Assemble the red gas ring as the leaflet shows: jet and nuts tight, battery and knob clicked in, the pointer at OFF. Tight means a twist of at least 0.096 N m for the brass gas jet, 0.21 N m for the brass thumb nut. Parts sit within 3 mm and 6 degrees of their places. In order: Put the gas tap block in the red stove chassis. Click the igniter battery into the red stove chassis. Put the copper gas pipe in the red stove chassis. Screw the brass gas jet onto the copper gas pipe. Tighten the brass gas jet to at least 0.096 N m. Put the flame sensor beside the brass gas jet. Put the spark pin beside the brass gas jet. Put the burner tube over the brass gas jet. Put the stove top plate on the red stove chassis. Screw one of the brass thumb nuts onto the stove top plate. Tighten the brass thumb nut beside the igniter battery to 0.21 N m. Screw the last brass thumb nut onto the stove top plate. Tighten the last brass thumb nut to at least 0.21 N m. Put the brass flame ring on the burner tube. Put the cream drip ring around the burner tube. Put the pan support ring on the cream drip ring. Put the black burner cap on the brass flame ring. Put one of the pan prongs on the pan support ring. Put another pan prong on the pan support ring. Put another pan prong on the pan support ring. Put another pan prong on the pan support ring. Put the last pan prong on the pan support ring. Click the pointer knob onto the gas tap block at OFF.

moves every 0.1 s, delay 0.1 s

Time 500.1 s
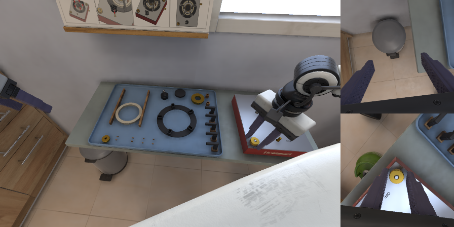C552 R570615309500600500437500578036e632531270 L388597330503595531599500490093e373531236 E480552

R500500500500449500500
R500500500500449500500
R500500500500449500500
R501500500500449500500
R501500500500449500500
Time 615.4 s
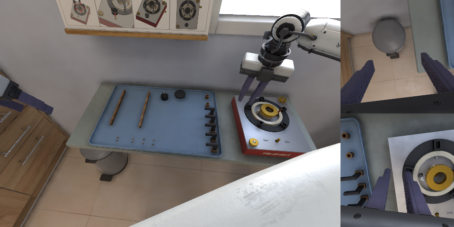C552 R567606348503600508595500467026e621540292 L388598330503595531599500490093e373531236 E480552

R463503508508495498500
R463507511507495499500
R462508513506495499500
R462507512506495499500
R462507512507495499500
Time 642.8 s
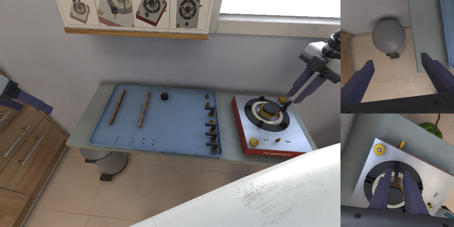C552 R610600343500600500521500402022e632533271 L388598330503595531599500490093e373531236 E480552

R457502503500506500500
R458502502500506500500
R459501502500506500500
R459501502500506500500
R458501502500506500500e488503523 Le501500500
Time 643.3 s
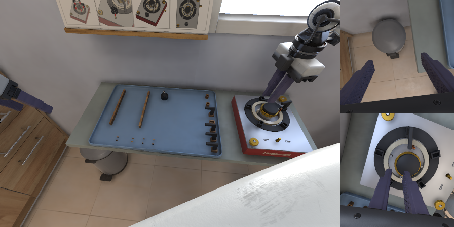C552 R587601345501600500510500400022e628537280 L388598330503595531599500490093e373531236 E480552

R458501501500506501500
R458501502500507501500
R460503501499506500500
R464506502500505500500
R470510502500504501500
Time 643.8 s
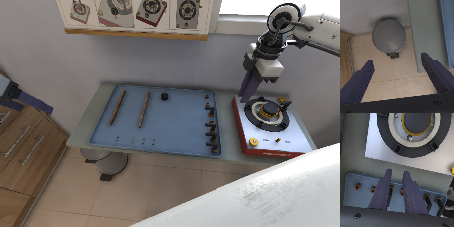C552 R564602346501600500498500400022e620540294 L388598330503595531599500490093e373531236 E480552

R474512501500504501500
R474513501500504500500
R473513501500503500500e485503515
R475512502500503500500
R482511502
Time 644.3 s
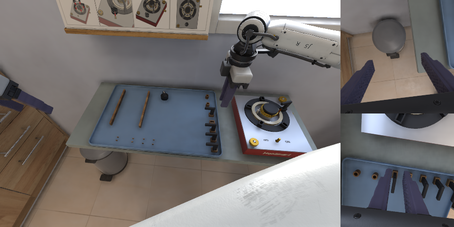C552 R549609346501600499491499400022e611543303 L388598330503595531599500490093e373531236 E480552

R489512501
R493512500
R493512500
R496512500
R499511500
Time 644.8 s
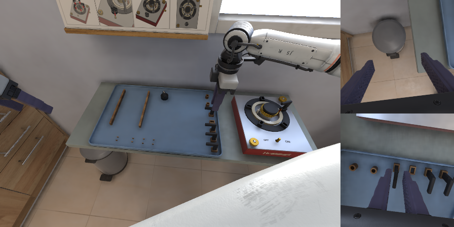C552 R544616347501600499490499401022e607546307 L388598330503595531599500490093e373531236 E480552

R500509500
R500509500
R500509500
R499508501
R499505501
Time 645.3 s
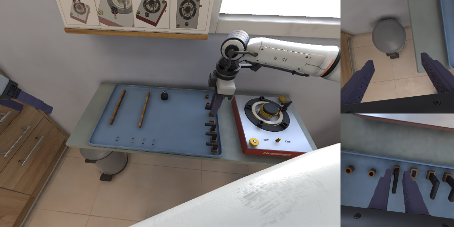C552 R543621347501600499490499401022e606547307 L388598330503595531599500490093e373531236 E480552

hold
hold
hold
R500500500500500500494
hold
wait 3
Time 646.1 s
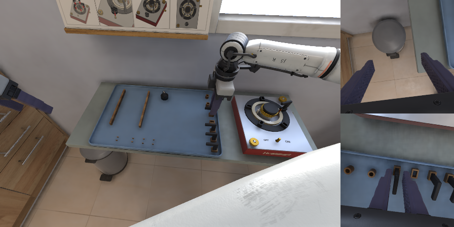C552 R543621347500600499490499401016e606548307 L388598330503595531599500490093e373531236 E480552

R500500500500500500494
hold
R500500500500500500497
hold
R500500499500500500497
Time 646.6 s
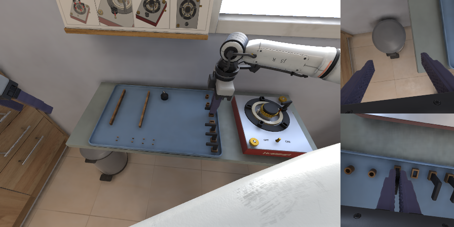C552 R543621347500600499490500401008e606548307 L388598330503595531599500490093e373531236 E480552

hold
hold
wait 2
R500496499
R500492499
R500490500
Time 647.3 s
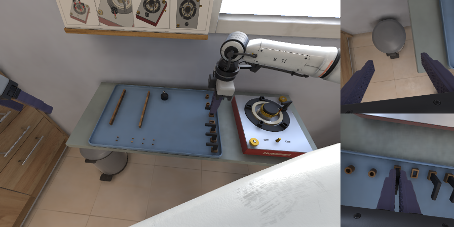C552 R543620347501600500490500401007e606547307 L388598330503595531599500490093e373531236 E480552

R501489500500499501500
R508486501500493500500
R515484502500486500500
R517483503500483500500
R517483502500483500500
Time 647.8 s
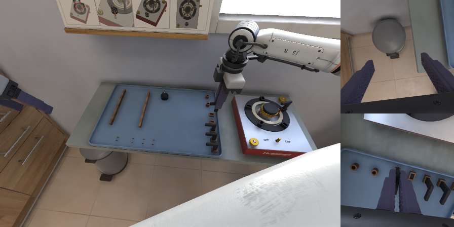C552 R549612348500600500507500400007e610544304 L388598330503595531599500490093e373531236 E480552

R516483502500483500500
R517484501500483500500
R519488503500483500500
R520492504500483500500
R520494505499484499500
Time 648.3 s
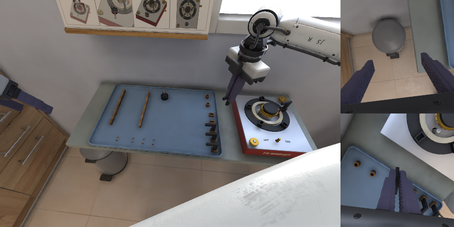C552 R559605349500600500539500408007e615541299 L388598330503595531599500490093e373531236 E480552

R520494505499484499500
R520494505500484500500
R520493505501484500500
R521493505500484500500
R520494505500484499500
